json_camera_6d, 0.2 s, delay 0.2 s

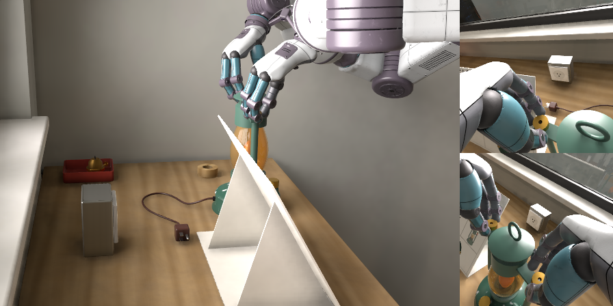R 45 -141 1546, 13 99 8, -80 15 -58, 20, tips 22 38 152, 34 78 154, 9 79 154. L 64 -91 1398, -25 86 45, 62 -22 75, 18, tips 21 -39 154, 34 -79 155, 9 -75 154. Base. Camera 598, 3 -95 -30
{"right": {"position": [0.045, -0.141, 1.546], "rotation": [0.581, -0.013, -0.814, -0.803, 0.154, -0.576], "gripper": 0.020, "thumb": [0.022, 0.038, 0.152], "index": [0.034, 0.078, 0.154], "middle": [0.009, 0.079, 0.154]}, "left": {"position": [0.064, -0.091, 1.398], "rotation": [-0.744, -0.466, 0.479, 0.621, -0.219, 0.753], "gripper": 0.018, "thumb": [0.021, -0.039, 0.154], "index": [0.034, -0.079, 0.155], "middle": [0.009, -0.075, 0.154]}, "base": [0.000, 0.000, 0.000]}

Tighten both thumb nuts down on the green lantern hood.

{"right": {"position": [0.044, -0.141, 1.545], "rotation": [0.432, 0.010, -0.902, -0.898, 0.103, -0.428], "gripper": 0.015, "thumb": [0.022, 0.041, 0.151], "index": [0.034, 0.076, 0.154], "middle": [0.009, 0.077, 0.153]}, "left": {"position": [0.063, -0.090, 1.396], "rotation": [-0.571, -0.513, 0.641, 0.797, -0.158, 0.583], "gripper": 0.000, "thumb": [0.023, -0.052, 0.150], "index": [0.032, -0.068, 0.152], "middle": [0.009, -0.070, 0.152]}, "base": [0.000, 0.000, 0.000]}
